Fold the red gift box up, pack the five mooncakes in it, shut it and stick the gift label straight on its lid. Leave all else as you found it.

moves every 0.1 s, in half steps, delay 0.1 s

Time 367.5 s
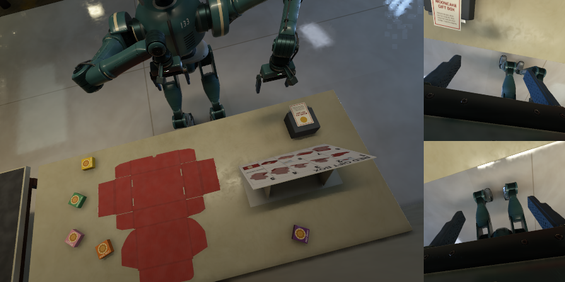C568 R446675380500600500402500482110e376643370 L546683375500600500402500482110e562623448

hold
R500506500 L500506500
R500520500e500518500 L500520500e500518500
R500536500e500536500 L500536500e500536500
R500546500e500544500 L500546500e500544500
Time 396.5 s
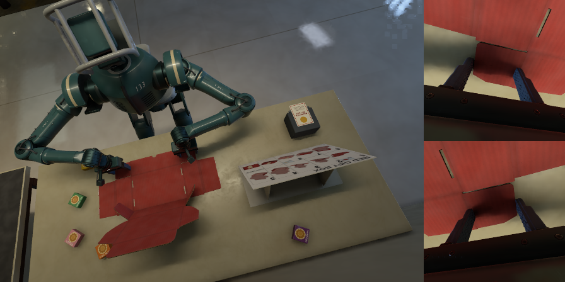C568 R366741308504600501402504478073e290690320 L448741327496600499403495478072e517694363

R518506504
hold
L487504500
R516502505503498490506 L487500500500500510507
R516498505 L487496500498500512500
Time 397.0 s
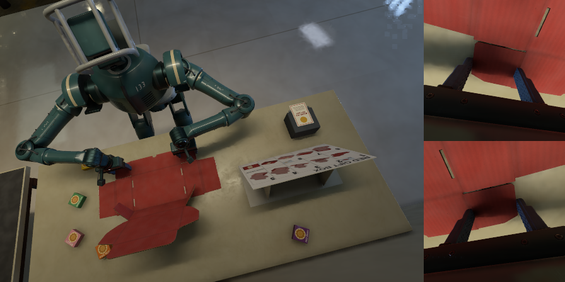C568 R367741308503600501402503479074e290690319 L448741327496600499403496478073e517694362

R515492504502498484500 L489490501496500515500
R515484504505498478500 L490484500495500519500
R515476504506500474500 L487476500494502526500
R515470504506500469500 L484470498494502531500
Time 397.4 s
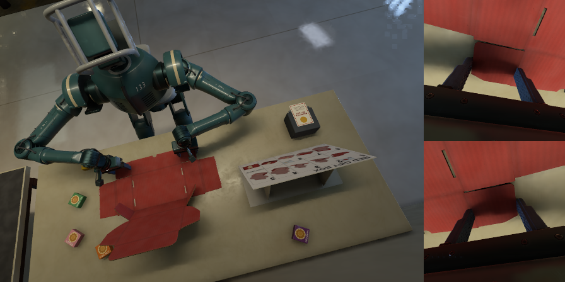C568 R367740308510599502403510478073e288690322 L449739327490599498403489478074e519694366

R518466504506498469500 L482466496494500531500
R520464503505498471500 L478466495493500528500
R525466504504500475500 L475466493494502523500
R528470507504500482500 L472468493495502519500
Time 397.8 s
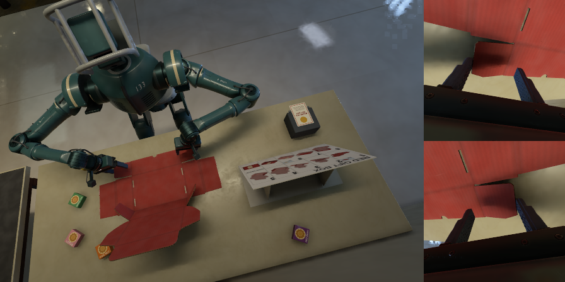C568 R368732308527596506406528479073e282688327 L448732327473596494406472478074e523692374

R527474508503498487500 L477474494498500512500
R515476504 L487474497498500506500
R485482496 L509480505499500502500
R460492489500500503500e473482527 L535492510501500498500
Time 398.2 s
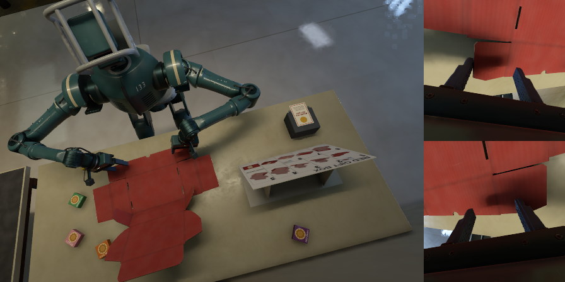C568 R373726310536593508409537479070e282687327 L443726326464593492409463480070e523691373

R453516488499502504500 L546518513501500496500
R462542490499500504500 L545544510501500496500
R481558495499500504500 L523556506501500496500
R496558499499500504500 L504556501501500496500
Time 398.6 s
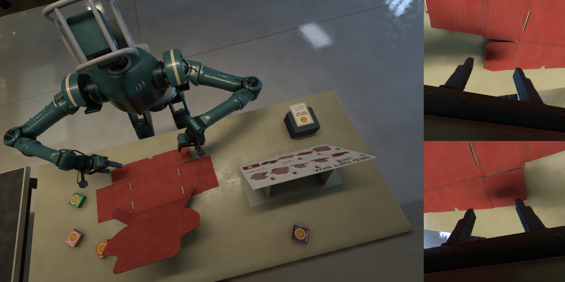C568 R364730307534594508409535479070e277686333 L452729328466594493409465479070e526689382

R503534502 L496534499
R502512501
hold
hold
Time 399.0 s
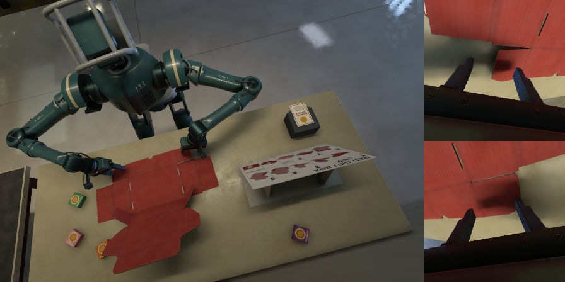C568 R363737307532595507408533479070e277688333 L452737328468594493408467479070e525692382

R494508495497498513500 L492504501504498485500
R487512490494496526500 L480508502507494472500
R482514483492494532500 L476512499508494468500
R481514485492494532500 L477514497508494468500
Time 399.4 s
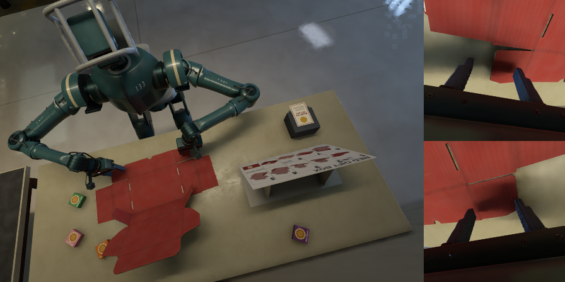C568 R362739306519598505405519476070e280688330 L449738329481598496405480476070e523693375

R489516491494496521500 L486516499503496480500
R498518496 L493518499501498493500
R510514503 L487514497
R521512506 L475512493
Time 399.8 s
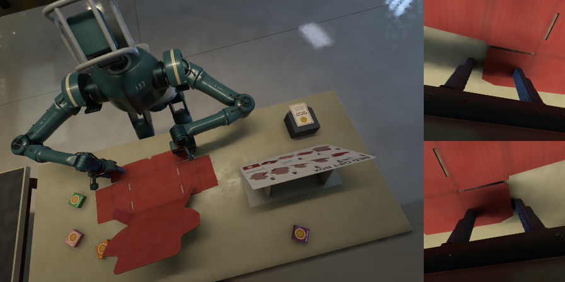C568 R360741304506600501404506473070e284689325 L447741328494600498404494473071e517696363

R527510508504498495500 L468510492
R530510511 L471508492
R525508507
R521508506
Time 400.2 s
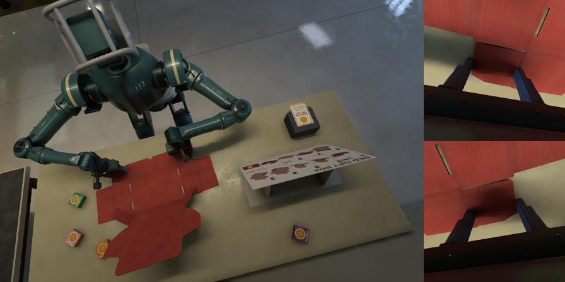C568 R362741305503600501404503473073e287690322 L443741327497600499404497473072e513697358

R519506508502500491506
L490506497
R519502508 L490502497498500509500
R519500508504500488500 L490500497498500512500
R517494508505500484500 L490494500496502515507
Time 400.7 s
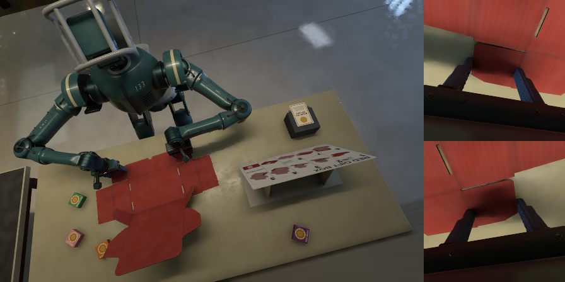C568 R362741305503600501404504473074e287690322 L443741327496600499404496472073e513697358

R517486508506500479500 L490488500494502521500
R516476505506498474500 L487478500492502527500
R518468504506498469500 L486468499492502529500
R519466505509500469500 L482464496492502529500
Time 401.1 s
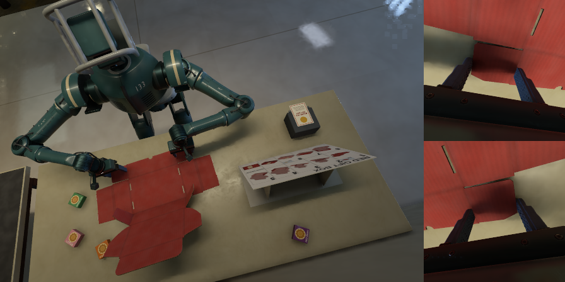C568 R363738305514599504405514473073e284689326 L443738327486599496405486473074e517696364

R522466505508500471500 L481464495492502529500
R522468507506498477500 L477466494493502525500
R524470509504498482500 L475470493495502519500
R521472506503500487514 L479472494497500513500
